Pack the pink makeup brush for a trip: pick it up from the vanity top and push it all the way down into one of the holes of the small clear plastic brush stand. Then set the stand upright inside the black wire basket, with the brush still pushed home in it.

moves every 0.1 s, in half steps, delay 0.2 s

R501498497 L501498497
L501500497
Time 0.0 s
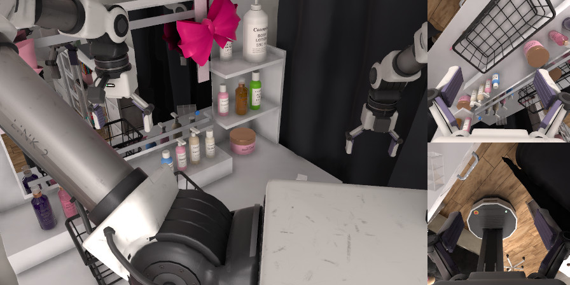C532 R600636451500600500599500484096e600538385 L450595419500600500401500516096e426515348

Re501508502 L503504497e505504507
R503498497e502512499 L503510497e504512505
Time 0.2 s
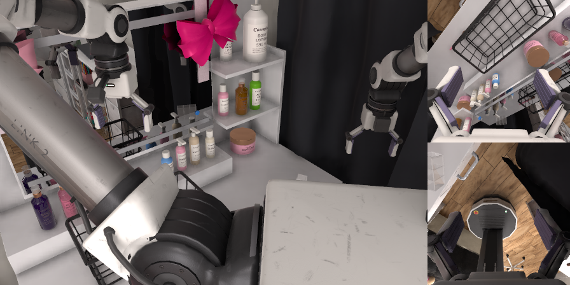C532 R600636451500600500599500484096e600538385 L450595419500600500401500516096e426515348

R503496497e501514497 L502516495e504518505
Re500516496 L500522496e504524505
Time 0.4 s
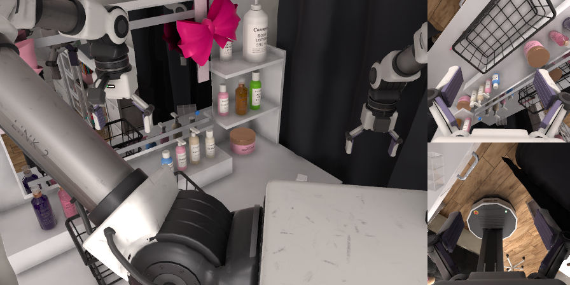C532 R600636451500600500599500484096e600539385 L450596419500600500401500516096e426515348

Re500520496 L501526497e505528507
Re500524494 L501532497e505534507
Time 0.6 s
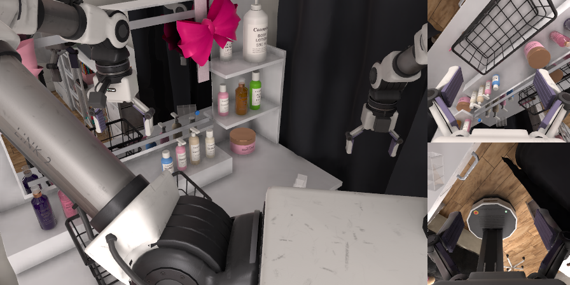C532 R600636451500600500599500484096e600540384 L450599419500600500401500516096e426519348

Re500524494 L501536497e505536507
Re500526494 L503540497e502540506
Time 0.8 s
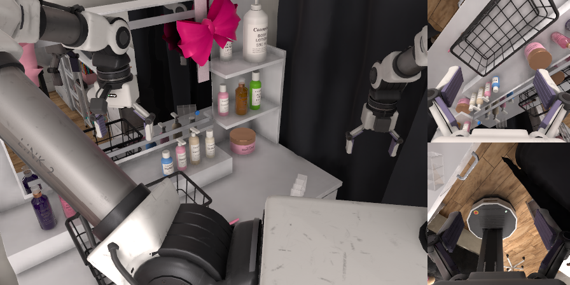C532 R600636451500600500599500484096e600541383 L450601419500600500401500516096e426520348

Re501528493 L503542497e503542507
Re501530493 L501542497e503544507
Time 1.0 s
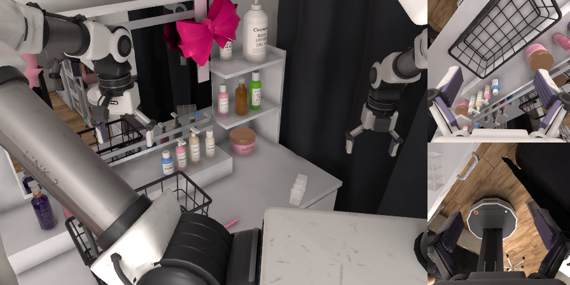C532 R600636451500600500599500484096e600542382 L450605419500600500401500516096e426524348

Re501532493 L501542497e502544506
R501498497e501532493 L501542497e502544506
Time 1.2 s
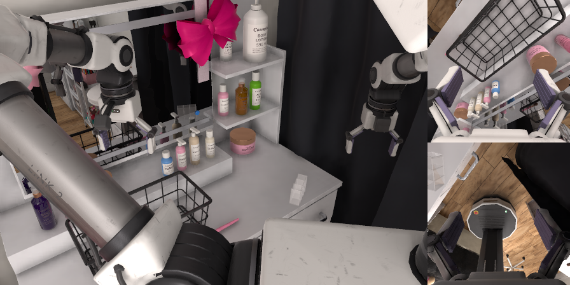C532 R600636451500600500599500484096e600544381 L450610419500600500401500516096e426528348

Re501532493 L503542497e504544505
Re501534493 L503540497e504542505
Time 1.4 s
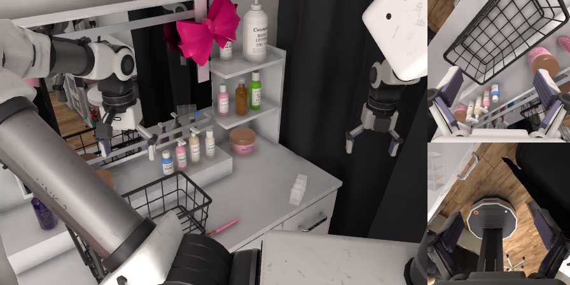C532 R600636451500600500599500484096e600548379 L450616419500600500401500516096e426535349

Re502534495 L501536497e506540504
Re503532497 L501530497e504536505
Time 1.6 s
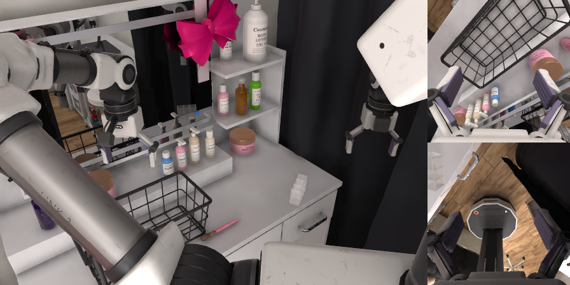C532 R600636451500600500599500484096e600549379 L450619419500600500401500516096e426538349

Re501526497 L501526497e504528505
R501500497e502522499 L502522495e502522506
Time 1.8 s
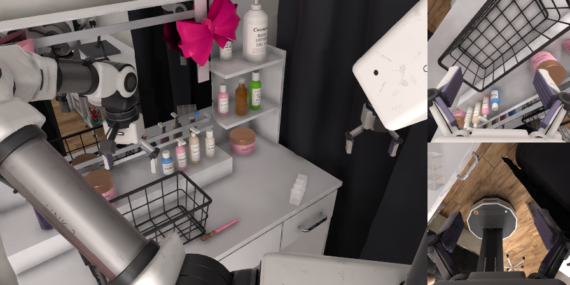C532 R600636451500600500599500484096e600552378 L450623419500600500401500516096e426542348

Re501520502 L502516495e502518506
R503502497 L501510497e502510506
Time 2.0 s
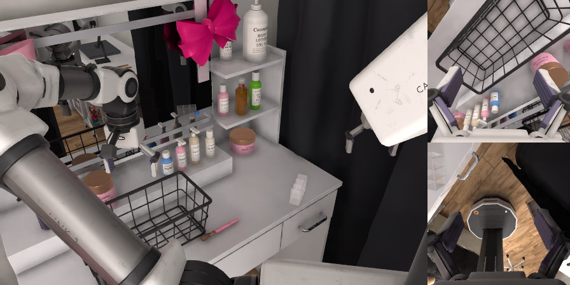C532 R600636451500600500599500484096e600554377 L450626419500600500401500516096e426545348

R503500497 Le503504507
hold
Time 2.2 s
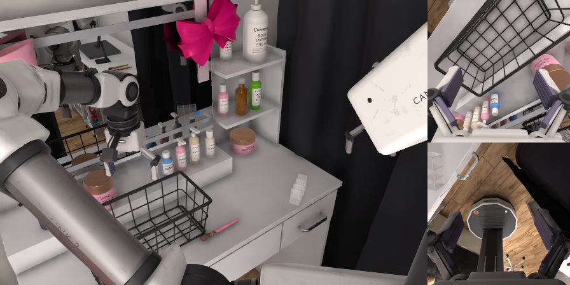C532 R600636451500600500599500484096e600555376 L450627419500600500401500516096e426547348

hold
L515502500498504501460
L533506506497512503460
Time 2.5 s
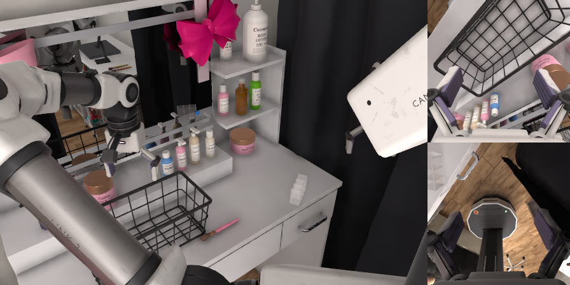C532 R600636451500600500599500484096e600556376 L450628419500600500401500516096e426547348

L563510515495522504460
L585514523492528506460
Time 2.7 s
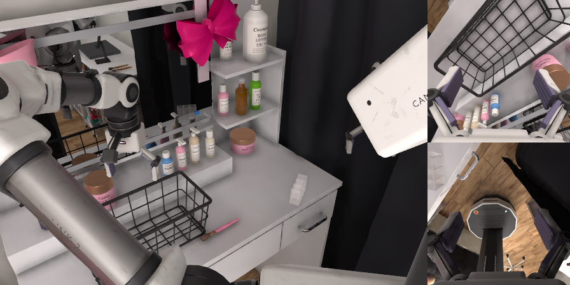C532 R600636451500600500599500484096e600556376 L451628419500600499401500517096e427547349

L600518528490534506470
L605518530490536506500
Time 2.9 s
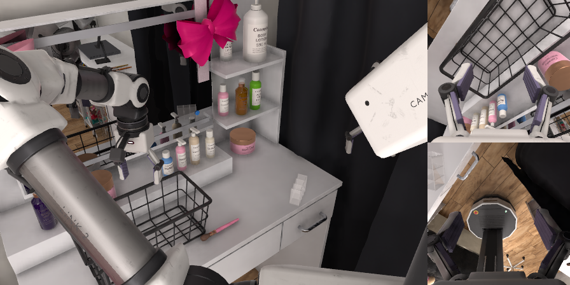C532 R600636451500600500599500484096e600556376 L456629421498600498403499523059e435541354

L605520528491536504500
L605520528491536504500
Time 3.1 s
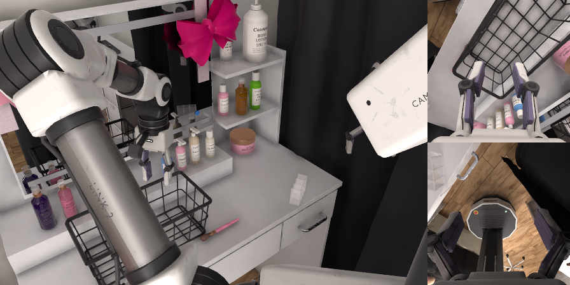C532 R600636451500600500599500484096e600556376 L469631425494600493407497537030e459533366

L603520529491538504500
L605520530491538504500
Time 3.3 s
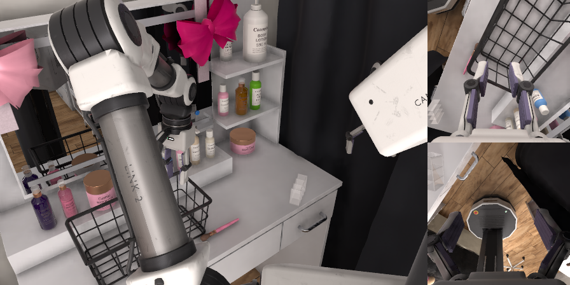C532 R600636451500600500599500484096e600556376 L477633427491599491411496546030e467532369

L605524528490536502500
L599532526488536503500
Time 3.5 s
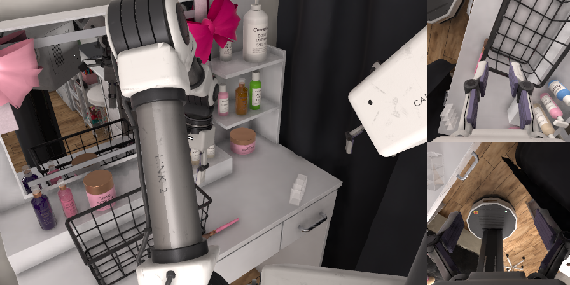C532 R600636451500600500599500484096e600555376 L487635430487598488418496557030e482533375

L582550520491532504500
L558568510493528503500
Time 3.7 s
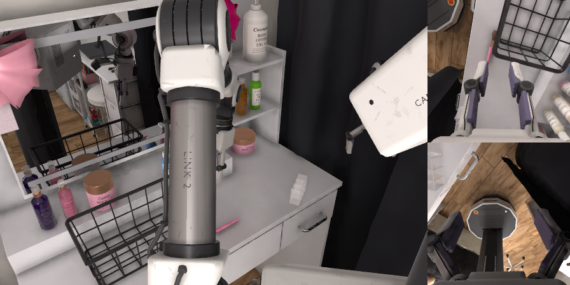C532 R600636451500600500599500484096e600555376 L497638433484598486426497567030e496535379

L523580499496518500500
L496584491497510499500
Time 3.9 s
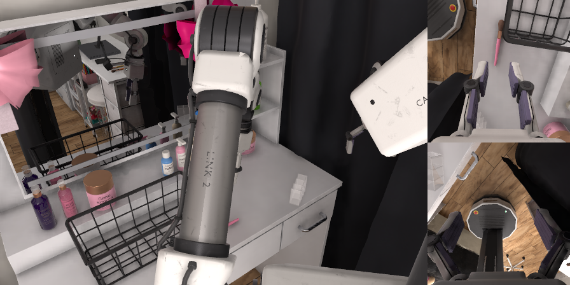C532 R600636451500600500599500484096e600555376 L508644435479596484436498577030e511543384

L476586484
L471584482
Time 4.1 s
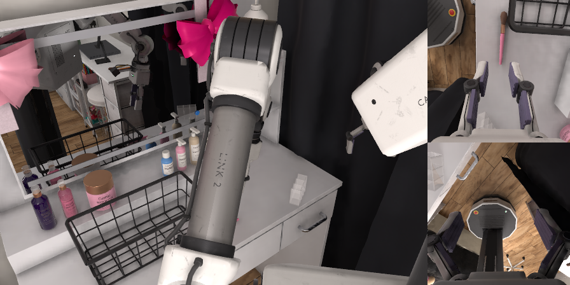C532 R600636451500600500599500484096e600555376 L510650436477596484440499580030e512545386

L469580483
L471576482
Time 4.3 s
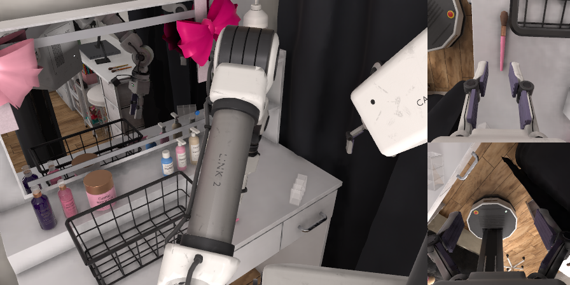C532 R600636451500600500599500484096e600555376 L507659434477596483441500581030e511549390

L477560486
L484540487
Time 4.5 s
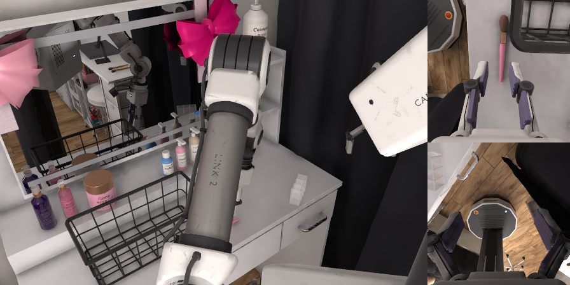C532 R600636451500600500599500484096e600555376 L504668433478596483441501581030e509553394

L492520492
hold
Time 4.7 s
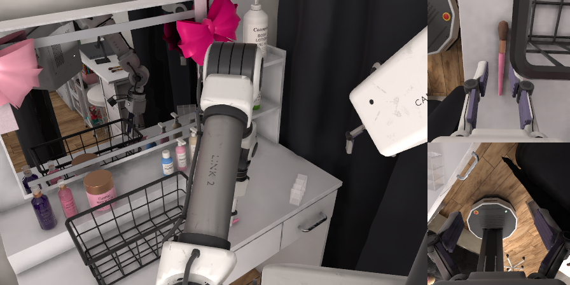C532 R600636451500600500599500484096e600555376 L501675431478596483441501581030e507557397

hold
hold
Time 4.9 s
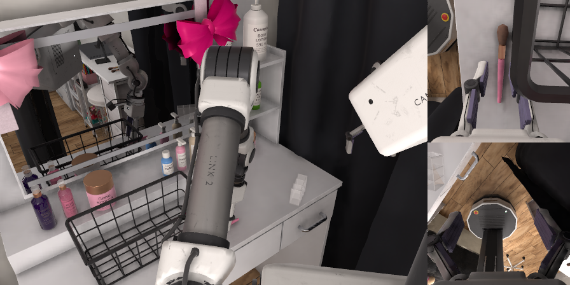C532 R600636451500600500599500484096e600555376 L500678431478596484441500581030e506558398

hold
hold
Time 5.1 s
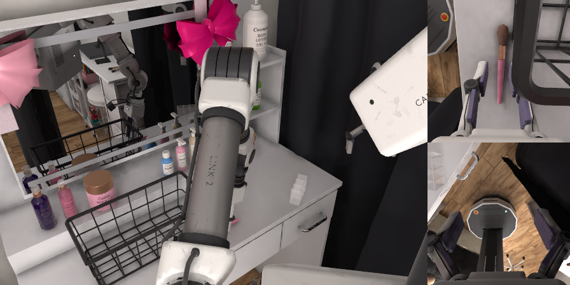C532 R600636451500600500599500484096e600555376 L500678431478596484441500581030e506558398

L501496497
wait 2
L500498496
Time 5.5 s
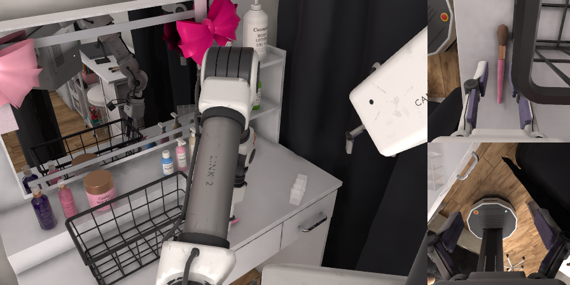C532 R600636451500600500599500484096e600555376 L500677431478596484441500581030e506558398

hold
L501498497
L497504497
L491514495
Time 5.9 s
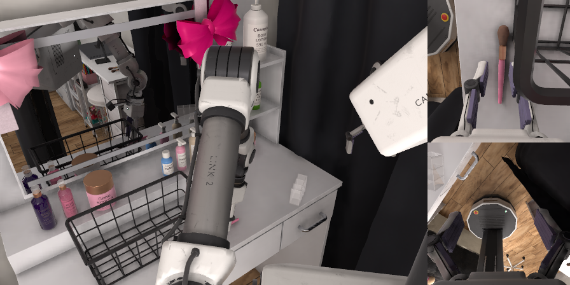C532 R600636451500600500599500484096e600555376 L500677430478596484441500581030e506558398

L487520495
L490520496
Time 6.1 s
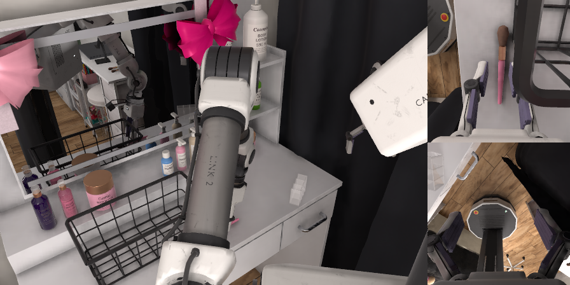C532 R600636451500600500599500484096e600555376 L500678430478596484441500581030e506558398

L494512496
hold
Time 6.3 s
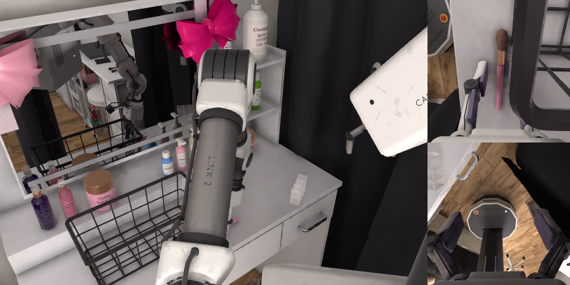C532 R600636451500600500599500484096e600555376 L498681430478596484441500581030e504560399

hold
L501500497
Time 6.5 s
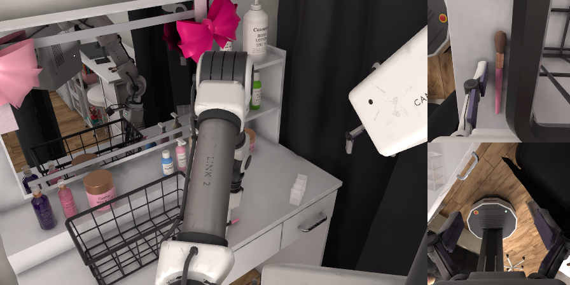C532 R600636451500600500599500484096e600555376 L498682430478596484441500581030e504561400

L501500497500500500470
hold
hold
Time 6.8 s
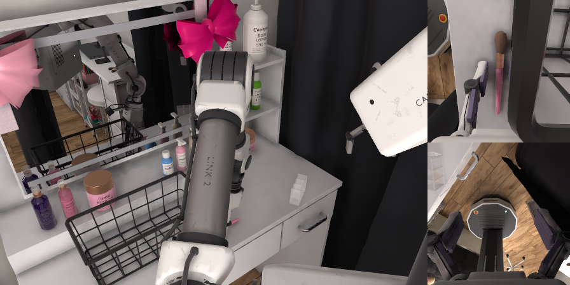C532 R600636451500600500599500484096e600555376 L498682430478596484441500581030e504561400

hold
L501498497
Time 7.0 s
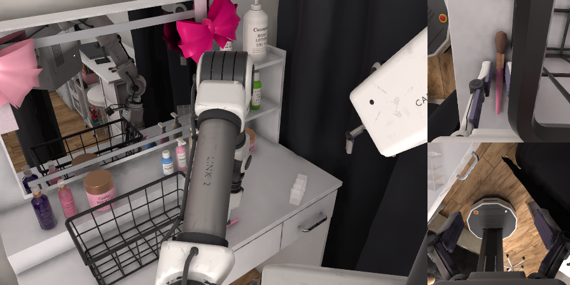C532 R600636451500600500599500484096e600555376 L498682430478596484441500581010e504561400

L504492498
L507482497
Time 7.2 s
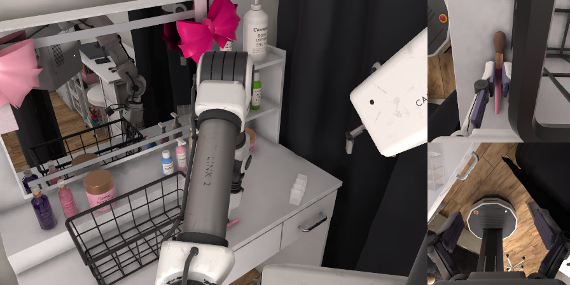C532 R600636451500600500599500484096e600555376 L498682430478596484441500581010e504561400

L511468495
L515458494
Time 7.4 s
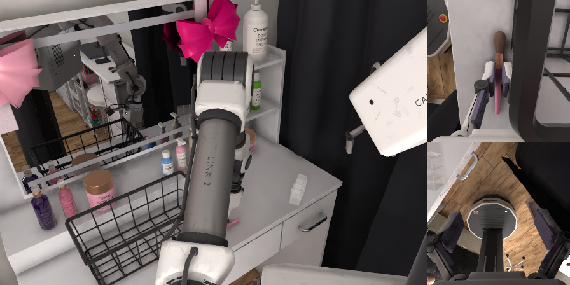C532 R600636451500600500599500484096e600555376 L498681430478596484441500581010e504560399

L515462494
L512472497
